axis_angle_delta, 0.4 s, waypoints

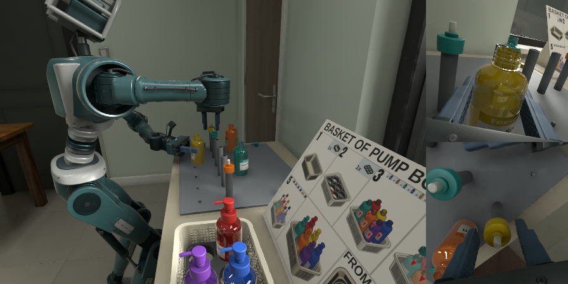R 452 -152 940, 0 0 -100, -54 84 0, 46. L 339 -227 895, 52 -86 0, -86 -52 0, 54. Base. Camera -114 -1010 1241, 52 78 -34, 82 -57 -4

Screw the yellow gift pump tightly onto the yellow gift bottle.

right position: 0.0 0.0 -0.4
left position: 0.0 0.0 0.0; rotation: -0.72 -0.35 -0.59 0.3; gripper: 4.4
